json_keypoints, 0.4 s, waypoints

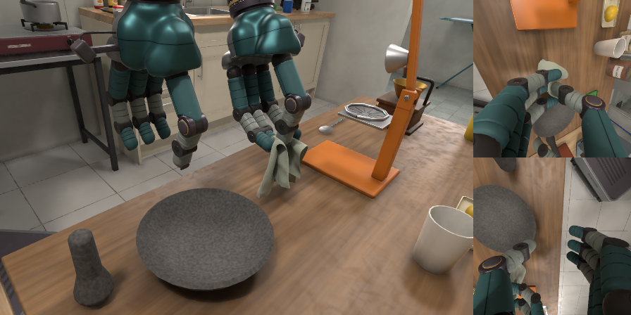R 749 -72 129, 0 1 -100, -71 70 1, 78, tips 0 -55 232, 37 52 235, 0 51 234, -37 52 235. L 970 -25 133, 30 -30 -91, 55 -72 42, 0, tips 0 11 228, 37 9 228, 0 -16 238, -37 5 228. Camera 863 -561 399, 4 86 -52, 100 -1 7
{"right": {"points": [748.9, -72.9, 249.1, 783.7, -106.3, 128.7, 713.9, -37.0, 129.5], "thumb": [0.0, -55.3, 232.4], "index": [36.8, 51.8, 234.7], "middle": [0.0, 51.3, 234.4], "ring": [-36.8, 51.6, 234.6]}, "left": {"points": [934.1, 11.1, 241.5, 975.1, -32.5, 136.9, 964.0, -18.1, 128.5], "thumb": [0.0, 10.6, 228.1], "index": [36.8, 9.4, 228.0], "middle": [0.0, -15.6, 238.3], "ring": [-36.8, 5.4, 228.3]}}

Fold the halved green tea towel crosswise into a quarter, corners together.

{"right": {"points": [748.5, -72.4, 248.6, 783.6, -106.1, 128.3, 713.3, -36.2, 129.0], "thumb": [0.0, -55.5, 231.8], "index": [36.9, 52.1, 234.1], "middle": [0.0, 52.4, 234.2], "ring": [-36.9, 51.5, 234.3]}, "left": {"points": [931.0, 12.8, 239.9, 976.1, -32.9, 138.0, 963.4, -20.0, 128.7], "thumb": [0.0, -7.5, 218.6], "index": [36.9, 9.6, 227.4], "middle": [0.0, 10.3, 227.2], "ring": [-36.9, 5.1, 228.0]}}
